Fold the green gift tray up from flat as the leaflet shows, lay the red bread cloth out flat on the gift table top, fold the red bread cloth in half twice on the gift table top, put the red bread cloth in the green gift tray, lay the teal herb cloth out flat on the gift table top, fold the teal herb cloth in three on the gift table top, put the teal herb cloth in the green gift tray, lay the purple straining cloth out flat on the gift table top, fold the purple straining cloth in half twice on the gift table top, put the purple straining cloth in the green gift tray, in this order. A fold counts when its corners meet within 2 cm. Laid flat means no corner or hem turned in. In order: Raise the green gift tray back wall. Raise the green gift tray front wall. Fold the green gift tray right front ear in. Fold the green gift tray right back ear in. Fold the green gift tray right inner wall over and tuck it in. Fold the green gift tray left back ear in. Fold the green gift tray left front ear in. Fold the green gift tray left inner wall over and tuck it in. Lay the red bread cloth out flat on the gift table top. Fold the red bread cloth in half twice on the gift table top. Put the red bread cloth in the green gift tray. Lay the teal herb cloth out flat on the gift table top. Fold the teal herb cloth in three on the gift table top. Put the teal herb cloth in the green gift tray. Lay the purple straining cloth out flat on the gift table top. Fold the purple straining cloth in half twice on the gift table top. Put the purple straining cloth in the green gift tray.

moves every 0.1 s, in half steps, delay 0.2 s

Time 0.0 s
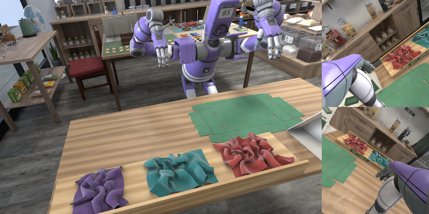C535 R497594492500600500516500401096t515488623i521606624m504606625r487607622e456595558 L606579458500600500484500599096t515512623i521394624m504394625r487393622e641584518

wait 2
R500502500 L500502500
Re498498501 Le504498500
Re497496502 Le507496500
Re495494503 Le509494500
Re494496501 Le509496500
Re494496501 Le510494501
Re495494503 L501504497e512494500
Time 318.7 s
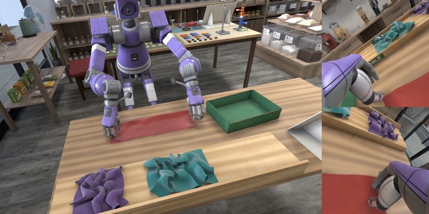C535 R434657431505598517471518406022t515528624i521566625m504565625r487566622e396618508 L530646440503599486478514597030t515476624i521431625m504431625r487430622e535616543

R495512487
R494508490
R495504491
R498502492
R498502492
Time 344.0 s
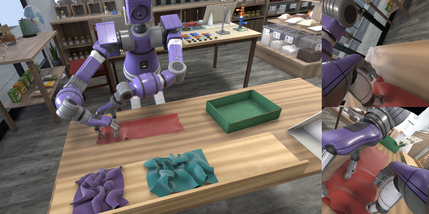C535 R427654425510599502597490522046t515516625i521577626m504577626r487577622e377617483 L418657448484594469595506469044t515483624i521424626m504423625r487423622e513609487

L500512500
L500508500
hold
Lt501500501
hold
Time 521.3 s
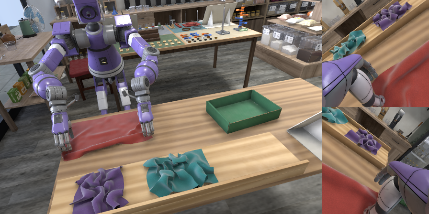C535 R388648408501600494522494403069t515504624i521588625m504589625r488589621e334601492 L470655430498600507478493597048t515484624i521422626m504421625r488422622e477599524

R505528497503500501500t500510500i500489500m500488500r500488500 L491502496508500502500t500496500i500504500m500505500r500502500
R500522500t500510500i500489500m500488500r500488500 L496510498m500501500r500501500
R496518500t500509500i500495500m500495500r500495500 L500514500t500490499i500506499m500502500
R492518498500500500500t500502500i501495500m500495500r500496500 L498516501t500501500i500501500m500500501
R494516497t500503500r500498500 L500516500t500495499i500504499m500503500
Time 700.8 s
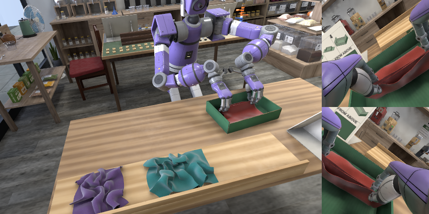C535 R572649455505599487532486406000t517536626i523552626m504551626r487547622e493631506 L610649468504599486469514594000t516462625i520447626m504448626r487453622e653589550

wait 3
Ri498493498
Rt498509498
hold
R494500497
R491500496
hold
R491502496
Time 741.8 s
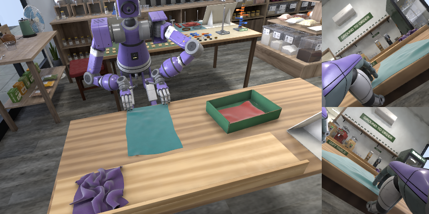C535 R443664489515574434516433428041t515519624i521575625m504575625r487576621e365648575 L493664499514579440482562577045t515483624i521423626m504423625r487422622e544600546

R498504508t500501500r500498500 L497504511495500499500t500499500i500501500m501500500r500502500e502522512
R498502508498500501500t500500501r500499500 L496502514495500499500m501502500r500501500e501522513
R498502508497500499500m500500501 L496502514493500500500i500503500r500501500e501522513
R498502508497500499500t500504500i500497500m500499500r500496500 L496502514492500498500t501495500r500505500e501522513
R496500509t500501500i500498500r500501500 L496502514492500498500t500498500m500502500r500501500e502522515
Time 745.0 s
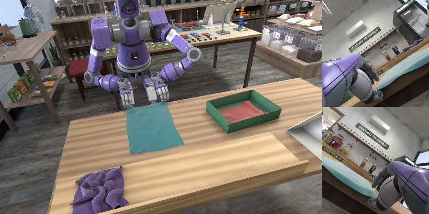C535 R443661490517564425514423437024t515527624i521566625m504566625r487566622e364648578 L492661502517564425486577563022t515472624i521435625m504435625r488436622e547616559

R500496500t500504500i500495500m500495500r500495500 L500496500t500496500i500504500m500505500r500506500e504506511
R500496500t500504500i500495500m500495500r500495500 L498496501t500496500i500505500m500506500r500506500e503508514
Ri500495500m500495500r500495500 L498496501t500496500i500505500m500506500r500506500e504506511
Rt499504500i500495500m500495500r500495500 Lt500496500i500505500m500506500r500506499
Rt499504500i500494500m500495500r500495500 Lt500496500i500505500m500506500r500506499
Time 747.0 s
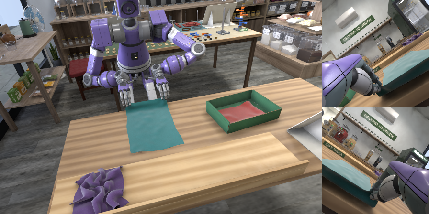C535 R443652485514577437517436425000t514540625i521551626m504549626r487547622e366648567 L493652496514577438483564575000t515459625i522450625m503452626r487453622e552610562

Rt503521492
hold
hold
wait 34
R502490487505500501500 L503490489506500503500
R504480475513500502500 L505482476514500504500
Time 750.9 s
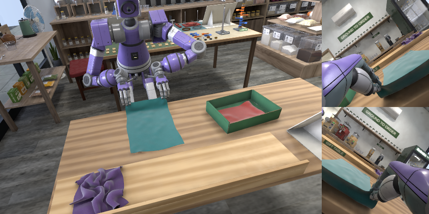C535 R443650483513580441518440422000t514540625i521551626m504549626r487547622e367648563 L493649494514580441482560578000t515458625i522450626m503452626r487453622e553606560

R505476469515500503500 L504478468516500504500
R506478471516500504500 L504478468515500503500
R505476472516500504500 L504476470514500504500
R504476470515500503500 L504478470514500504500e501468486
R503482466515500503500 L506482467516500504500e500466484
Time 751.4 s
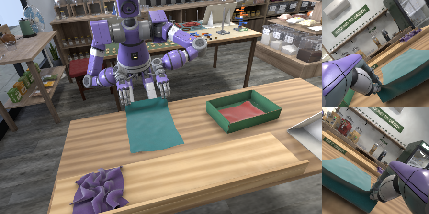C535 R444646478511586450519448416000t514540625i521551626m504549626r487547622e371647553 L494645489512586450481551584000t515458625i522449626m503452626r487453622e554601558

R504488463516500504500 L507488464518500503500
R505492465516500504500 L505492465516500504500
R507490464516500504500 L505488465516500504500
R506490462516500504500 L505490465516500504500
R505490465515500503500 L505492465515500503500
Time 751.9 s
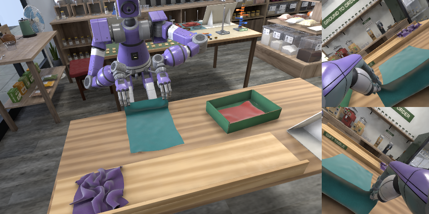C535 R445642469508592463520462410000t514540625i521551626m504549626r487547622e378643541 L495642480509593463479538590000t515458625i522449626m503452626r487453622e553594554

R504498468515500503500 L506500467515502503500
R504506468515500503500 L506504467514500504500e490484483
R507510468513500502500e515482470 L506508467514500504500
R507510468513500502500 L506510467514500504500
R504510468514500504500 L505508469514500504500
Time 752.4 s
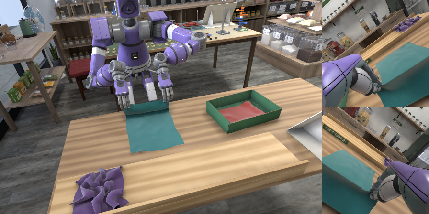C535 R447641461505597477521477405000t514540625i521551626m504549626r487547622e385638531 L497641471505597477478524595000t515458624i522449626m503452626r487453622e551590549

R505510469514500504500 L506510471513500502500
R505514472513500502500 L506514471513500502500
R505518472513500502500 L505520472514500504500
R506520474514500504500 L503522473512500505500
R506522474512500505500 L506522474511500503500
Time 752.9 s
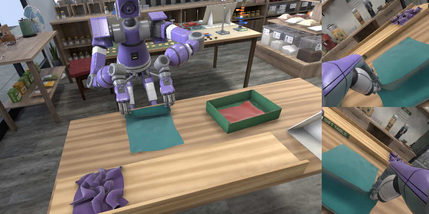C535 R448644453503599489522488403000t514540625i521551626m504549626r487547622e390633524 L498644464503599489478512597000t515457624i522449626m503452626r487453622e546589544

R503522473511500503500 L506520474513500502500
R504520475513500502500 L504520475513500502500
R503520477513500502500 L503520477513500502500
R504520479511500503500 L504522479511500503500
R503520482510500501500 L502522480511500503500
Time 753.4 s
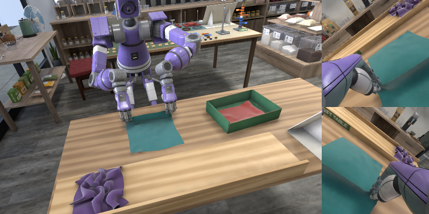C535 R449650447500600501522501402000t514540625i521551626m504549626r487547622e395629519 L499649457500600501478499597000t515457624i522449626m503452626r487453622e540590539

R503520482510500501500 L503522482510500501500
R502520480509500504500 L503520482510500501500
R503520482509500504500 L503518482508500502500e472500484
R501512490505500501500 L501510490505500501500
L501502497
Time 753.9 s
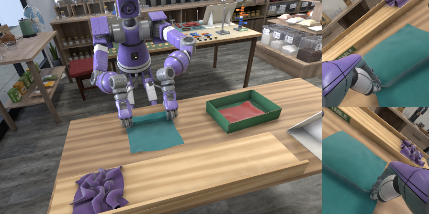C535 R450655442498599512522512403000t514540625i521551626m504549626r487547622e401624516 L500655452498599512478488597000t515457624i522449626m503452626r487453622e533592535

hold
L500500500
hold
hold
hold
hold
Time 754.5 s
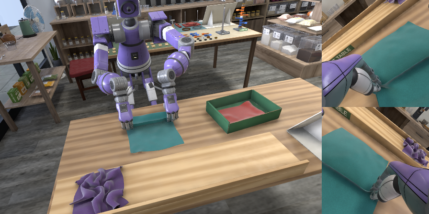C535 R450657440496599515522515404000t514540625i521551626m504549626r487547622e402622515 L500657451497599515478484596000t515457624i522449626m503452626r487453622e530592534

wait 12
R501504495 L501504497
R502506492503500501500 L500506493503500501500
R503506489 L501508490
R503506489 L502508492
R500506493 L502504496
R501502497500500500500
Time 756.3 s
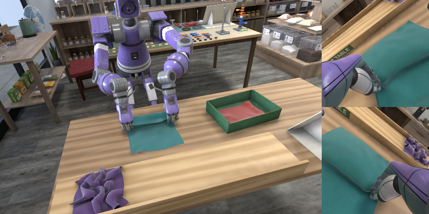C535 R451658438496599516522517404000t514540625i521551626m504549626r487547622e404621514 L500658449496599516478483596000t516457624i522449626m503452626r487453622e529592533

hold
hold
hold
R500498496496500498500t502519492i499488495 L500498496497500499500t501484494i498511496m501505497r500499500
R502496492492500498500t502514495i500492497m500497497r500502500 L502496492492500498500t500489496i498508497m501502498r500498500
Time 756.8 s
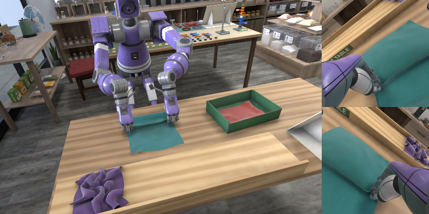C535 R451659438496599516522517404000t514540625i521551626m504549626r487547622e405620513 L500658449496599516478483596000t516457624i522449626m503452626r487453622e528593532

R503496489489500497500t501501498i500503499m500505499r500508500 L501496490489500497500t500502499i499497499m501493499r500492500
R503496489487500498500t501502499i500503500m500504499r500505500 L503498489487500498500t500501500i500499500m501496500r500495500
R501498490487500498500t501496499i499507499m500509500r500509500 L503498489487500498500t500507500i500493499m501491500r500491500
R501498490489500497500t501498500i500504499m500505500r500503500 L503496489487500498500t500505500i500497499m500495500r500497500
R501498490489500497500t500492500i500509499m500508500r500508500 L501496490489500497500t500509500i500492499m500492500r500492500
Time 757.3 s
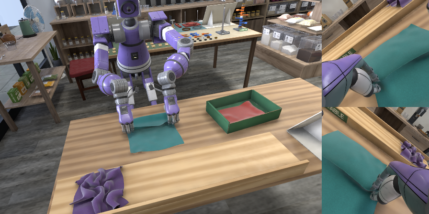C535 R452658435498600508522508403000t514540624i521554626m504553625r487553622e404621514 L501658446498600508478492597000t515459624i521446626m504447625r487447621e529593533

R501494490489500497500t500489500i500511500m500510500r500510500 L502496492489500497500t500511500i500489500m500489500r500490500
R501486495t500485500i500514500m500514500r500515500 L501486495t500515500i500485500m500486500r500484500
R502472499497500499500t500486500i500512501m500513500r500514500 L502474499t500513500i500487500m500487500r500486500
R501466502 L501466502
R500468507 L498468508
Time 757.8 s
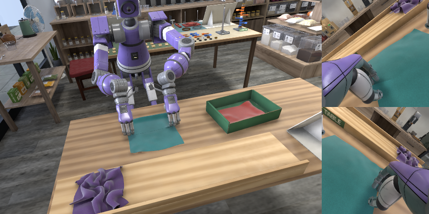C535 R452656433500600500522500403028t515526624i521569625m504568625r487568622e402623515 L502655444500600500478500597029t515475624i521431625m504431625r487431621e531593534

R495474531503500501500 L494474529503500501500e525480511
R492484558505500501500 L489484553e537482520
R490490570505500501500 L487488565505500501500
R489488573505500501500 L486488568505500501500
R488490571505500501500 L488490567505500501500
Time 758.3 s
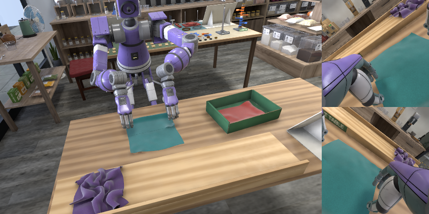C535 R451649439500600501522501403040t515519624i521574626m504574625r487575622e399625516 L500649450500600501478499597040t515481624i521425625m504426625r487425621e536589537

R489490566505500501500e473518518 L487490563505500501500
R492494542 L492494539
L496498514
R501502502
hold
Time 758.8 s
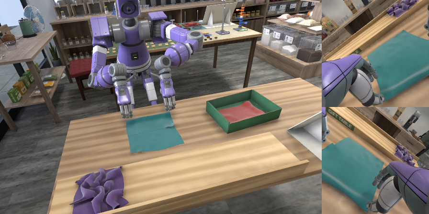C535 R448646456499600504522504403040t515519624i521574626m504574625r487575622e392631522 L497646466499600504478496597040t515481624i521425625m504426625r487425621e544587543

R501502502 L501502502502500499500
R496516509503500501500 L498516508503500501500
R494532517505500501500 L495534515504500500500
R492540523505500501500 L494542517505500501500
R491540521 L495540515e498512501
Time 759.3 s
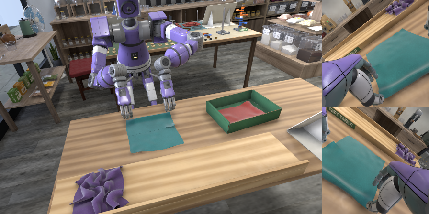C535 R448649457499600506522506403040t515519624i521574626m504574625r487575622e392631522 L497649467499600506478494597040t515481624i521425625m504426625r487425621e544588543

R495536515503500501500 L499534510503500501500
R499526505 L499524503
R500524500 L500524500
R499522503 L499522503
R498514520 L496514521
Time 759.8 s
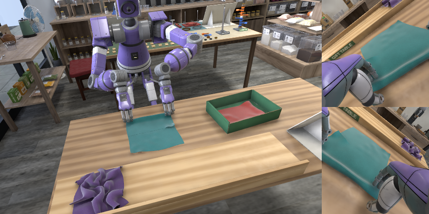C535 R447657461498600508522509403040t515519624i521574626m504574625r487575622e390635527 L496657470498600508478491597040t515481624i521425625m504426625r487425621e544591543

R493504536497500499500 L492504539497500499500
R491504544497500499500 L491502549497500499500
R490504547497500499500 L490504552497500499500
R491504544 L489502550497500499500e517500518
R490504547500500500500 L489502550e516498516
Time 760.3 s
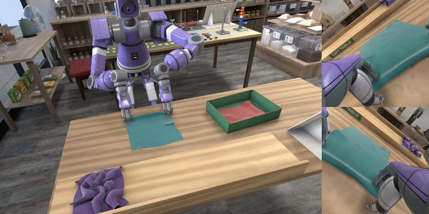C535 R446660468499600506522506403040t515519624i521575626m504574625r487575622e387639532 L494660478498600506478493597040t515481624i521425625m504426625r487425621e546594546

R489504545500500500500 L491502549500500500500e513502515
R489504545498500501500 L493504548499500498500e514506517
R492504546498500501500 L489502550497500499500e512506516
R493504543497500499500 L490502547496500500500e511506515
R492508534485500497500 L494508538486500496500
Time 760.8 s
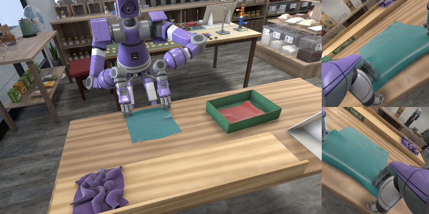C535 R443660480499600503522503403040t515519624i521575626m504574625r487575622e381643539 L492660491499600504478496597040t515481624i521425625m504426625r487425621e550595551

R493512527472500495500i500498499 L495510528473500493500
R495512524467500491500 L495512524466500492500
R497514523465500490500 L496514521463500491500
R496514521466500492500i500500501m500499501e460504562 L495514519465500490500i500501501
R496512521466500492500i500501501e463500560 L497514518466500492500m499501501
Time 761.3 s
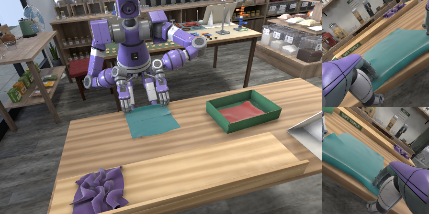C535 R442662487504598482522482404040t515519624i521573625m504575625r487575622e373646550 L490661498504598482478518596041t515481624i521425625m504425625r487425621e553600555

R495512519466500492500e468500562 L497514518467500494500
R497514518466500492500e476502562 L497514518466500492500
R496514516466500492500e483502563 L497514515466500492500
R497514515466500492500e488502560 L498514513466500492500m500503499
R497514515466500492500m499498499 L498514513466500492500
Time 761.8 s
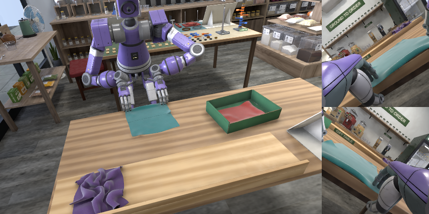C535 R441664490510589455520454414041t515519624i521574626m504575626r487575622e364647567 L490663502510589455480546586041t515481624i521426626m503424626r487425621e551610559

R497512515468500493500m499497499 L498512513468500493500i500500499e478532501
R499508510479500496500 L498508508481500495500m501502499
L499504503494500497500m501502499
Lm501502499
hold
